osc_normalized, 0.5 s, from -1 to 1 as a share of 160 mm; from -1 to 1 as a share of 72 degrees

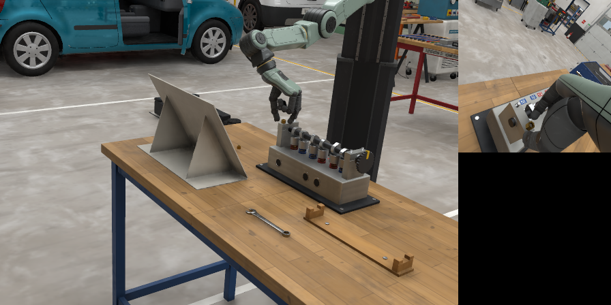R 672 -252 1044, 0 -1 -100, 17 99 0, 12, tips 19 34 148, 21 78 150, 8 53 90, -13 48 79. Base. Camera 2388 -58 1549, -92 -20 -35, -23 97 7

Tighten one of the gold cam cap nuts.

[0.000, 0.000, 0.000, 0.000, 0.000, 0.000, 0.94, 0.001, 0.036, 0.000, 0.001, -0.045, 0.001, 0.000, 0.000, 0.000, 0.000, 0.000, 0.000, 0.000, 0.000, 0.000]
